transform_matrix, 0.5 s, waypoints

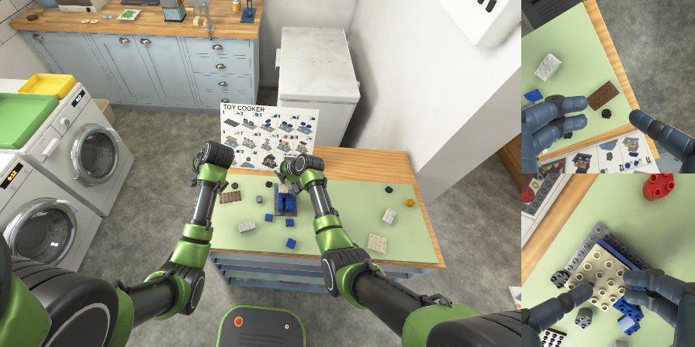R 626 -58 77, 0 0 -100, -67 -74 0, 32, tips 0 -25 129, 12 24 131, -12 24 131. L 543 227 185, 0 0 -100, 49 87 0, 44, tips 0 31 129, 12 -30 130, -12 -30 131. Base. Camera 106 7 932, 56 5 -83, 9 -100 0
right matrix: 0.741 -0.671 -0.003 0.626 -0.671 -0.741 0.004 -0.058 -0.005 -0.001 -1.000 0.077; gripper: 0.032; thumb: 0.000 -0.025 0.129; index: 0.012 0.024 0.131; middle: -0.012 0.024 0.131
left matrix: -0.872 0.489 -0.001 0.543 0.489 0.872 -0.005 0.227 -0.002 -0.005 -1.000 0.185; gripper: 0.044; thumb: 0.000 0.031 0.129; index: 0.012 -0.030 0.130; middle: -0.012 -0.030 0.131
base: 0.000 0.000 0.000

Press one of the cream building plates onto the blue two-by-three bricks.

right matrix: 0.741 -0.671 -0.003 0.628 -0.671 -0.741 0.004 -0.057 -0.005 -0.001 -1.000 0.071; gripper: 0.017; thumb: 0.000 -0.021 0.127; index: 0.012 0.021 0.129; middle: -0.012 0.021 0.130
left matrix: -0.872 0.489 -0.001 0.543 0.489 0.872 -0.004 0.227 -0.001 -0.004 -1.000 0.185; middle: -0.012 -0.030 0.130
